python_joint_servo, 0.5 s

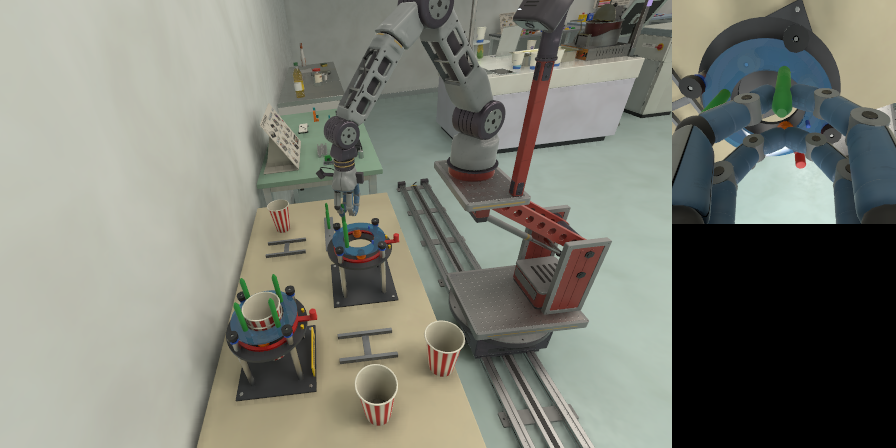R joints -26 30 109 0 40 138, 705 225 275, 1 0 -100, -37 -93 0, 6, tips 18 -11 145, 18 11 145, -18 5 143, -18 -5 142. Torso joints 501. Base. Camera 739 1102 830, 1 -83 -56, -99 6 -11
arm.servo_j([-0.445, 0.530, 1.907, -0.005, 0.698, 2.403])
arm.gripper.move(0.006)
arm.move_thumb(0.018, -0.011, 0.145)
arm.move_index(0.018, 0.011, 0.145)
arm.move_middle(-0.018, 0.005, 0.143)
arm.move_ring(-0.018, -0.005, 0.142)
torso.move(0.501)
base.move(0.000, 0.000, 0.000)

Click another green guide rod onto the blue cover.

arm.servo_j([-0.445, 0.547, 1.918, -0.005, 0.670, 2.404])
arm.gripper.move(0.000)
arm.move_thumb(0.018, 0.012, 0.133)
arm.move_index(0.018, -0.023, 0.124)
arm.move_middle(-0.018, -0.022, 0.126)
arm.move_ring(-0.018, 0.021, 0.126)
